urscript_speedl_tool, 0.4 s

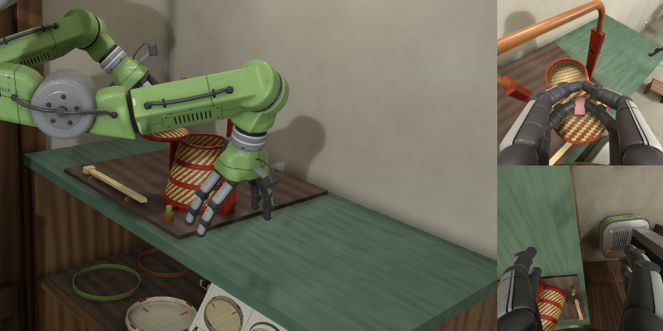R 4 475 1093, -13 98 16, -78 0 -62, 126, tips 18 -74 147, 18 74 147, -18 74 147, -18 -74 147. L -148 380 1412, 74 67 0, 1 -1 -100, 0, tips 19 8 144, 18 -4 143, -18 -14 147, -18 14 146. Base. Camera 1405, 3 33 95, 100 -8 0

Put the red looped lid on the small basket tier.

speedl(in_tool([0.000, 0.000, 0.000, 0.00, 0.00, 0.00]), a=5) # right
rq_move(0) # right
set_thumb([0.000, 0.000, 0.000]) # right
set_index([0.000, 0.000, 0.000]) # right
set_middle([0.000, 0.000, 0.000]) # right
set_ring([0.000, 0.000, 0.000]) # right
speedl(in_tool([0.049, -0.010, 0.060, 0.76, 0.00, -0.69]), a=5) # left
rq_move(254) # left
set_thumb([0.000, 0.000, 0.000]) # left
set_index([0.000, 0.000, 0.000]) # left
set_middle([0.000, 0.000, 0.000]) # left
set_ring([0.000, 0.000, 0.000]) # left
set_base([0.000, 0.000, 0.000])
